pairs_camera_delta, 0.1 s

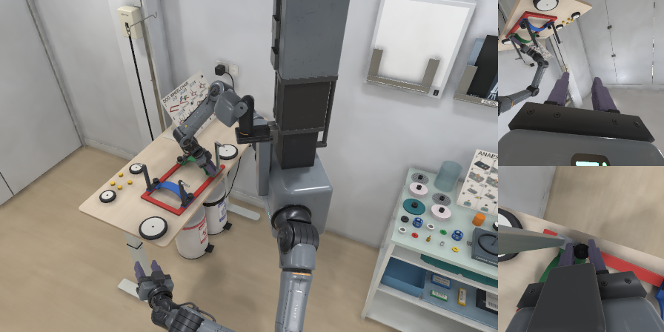R -188 22 1938, 51 65 57, 2 65 -76, 29. L -327 319 1170, -50 -44 75, -81 -8 -59, 44. Base. Camera 2228, -1 -75 -66

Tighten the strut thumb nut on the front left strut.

R: position x=-1 y=-1 z=+0 rotation rx=+0.5 ry=+6.0 rz=+5.3 grip=+15 | L: position x=+0 y=+0 z=+0 | base forward=+0 left=+0 turn_left=+0.0
